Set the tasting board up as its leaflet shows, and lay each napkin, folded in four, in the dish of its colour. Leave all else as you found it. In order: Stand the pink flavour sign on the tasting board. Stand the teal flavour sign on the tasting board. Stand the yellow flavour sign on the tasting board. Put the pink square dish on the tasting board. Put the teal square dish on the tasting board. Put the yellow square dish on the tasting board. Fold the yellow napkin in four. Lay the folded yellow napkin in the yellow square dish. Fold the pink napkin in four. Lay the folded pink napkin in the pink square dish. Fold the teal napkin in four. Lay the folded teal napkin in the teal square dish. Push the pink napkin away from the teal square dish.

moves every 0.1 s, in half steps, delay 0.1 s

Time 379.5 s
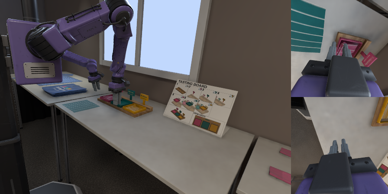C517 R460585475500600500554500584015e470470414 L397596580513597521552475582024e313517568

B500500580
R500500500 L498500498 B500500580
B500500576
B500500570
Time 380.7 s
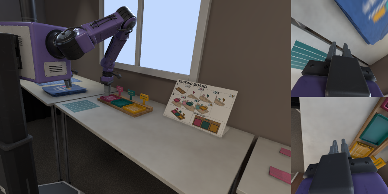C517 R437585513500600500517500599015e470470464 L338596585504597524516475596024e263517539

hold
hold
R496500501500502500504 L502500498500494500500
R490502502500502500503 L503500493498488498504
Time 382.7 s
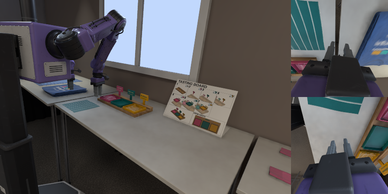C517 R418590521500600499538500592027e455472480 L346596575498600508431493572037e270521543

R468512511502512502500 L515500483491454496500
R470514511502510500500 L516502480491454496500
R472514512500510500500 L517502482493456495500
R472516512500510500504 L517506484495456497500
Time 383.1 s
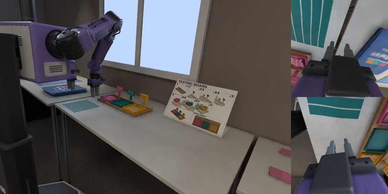C517 R412592523500600500545500590030e450472484 L348596572499600502414498550035e272523544

R472518512500512500500 L516508486495456497500
R473520510500512500500 L516510486498454498503
R476520511500512500500 L517510486498456498500e510520498
R475520509500510500503 L517510486500456500500e510522500
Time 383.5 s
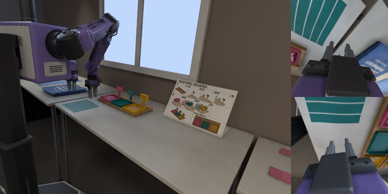C517 R408595525500600500551500586034e445475488 L351598570500600500403500526038e273525544

R475522509500510500500 L517512486500456500500
R473524508500510500500 L517514486500454500500
R474520512502512502500 L517514486500454500500
R473520510502512502504 L517514486500454500503
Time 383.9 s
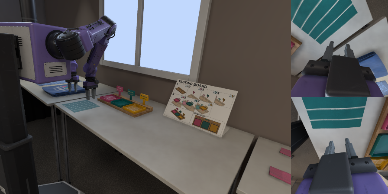C517 R404598527500600499555500583037e440478491 L354600568500600500400500503038e275528544

R476522511500512500500 L517514486500456500500
R475524509500510500500 L519512486500456500500
R476524511500510500500 L519512486500454500500
R474524512500510500500e481526514 L519512486500454500500
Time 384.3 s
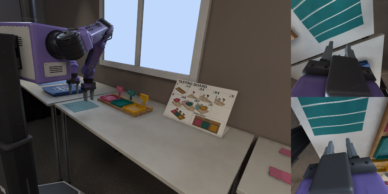C517 R399603529500600500562500579041e436481493 L357602565500600500404500472041e277531544

R476524511500510500500 L517514486500454500500
R479526508500508500505 L516516486500456500503e513524493
R487530507 L517520486500456500500
R491532506 L516526486500456500500
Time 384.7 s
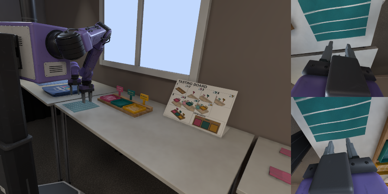C517 R395607531500600500566500575046e432485496 L360605563500600500415500447044e279534544

R497532503502502500500 L512538487500460500500
R500530502 L509546492500464500500
R502524502 L503546495500474500500
R500518500 L502536498500484500500
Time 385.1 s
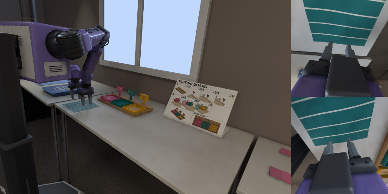C517 R394612532500600500567500575046e430489497 L362610561500600500428500431044e282539542

R500510500500500500503 L500522500
R500504500500500500503
R500500500500500500494
hold
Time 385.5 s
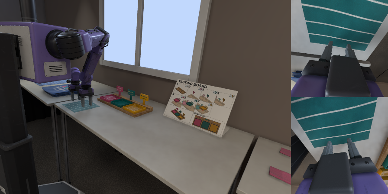C517 R394615532500600500567500575049e429491498 L362615561500600499433499426044e283541541

hold
hold
L500500500500498500500
hold
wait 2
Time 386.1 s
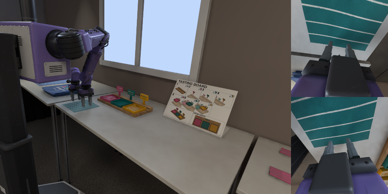C517 R394614532500600500567500575043e429491498 L362615561500600499434500425044e283541541

R500502500
R500504500 L500502500
R500508500 L502506498
R500510498 L502510498
R502514498e509516502 L502514498
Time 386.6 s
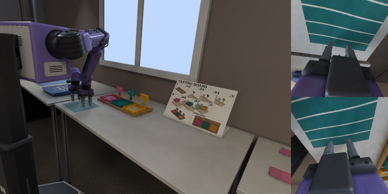C517 R394615532500600500567500575043e429492498 L362616561500600499434500425044e283542541

R502514498e513520501 L500514498
R502516500e516524501 L500516498
R502516502e513522501 L500516498
R502516502 L500514500
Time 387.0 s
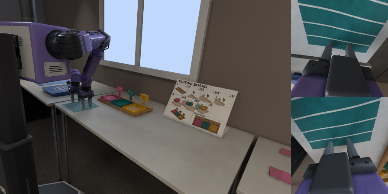C517 R395618531500600500567500575043e431495498 L362618560500600499434499425044e283543541

R500512502 L500512500
R500512500 L500512500
L500508500
R500506500
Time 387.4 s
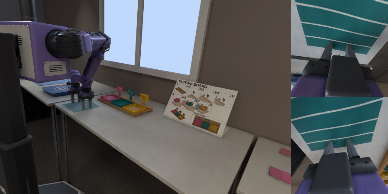C517 R395620532500600500567500575043e431497499 L362620560500600500434500425044e284543540

R500506500
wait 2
R500506500500500500492 L500508500500500500490
L500508500500500500490
hold
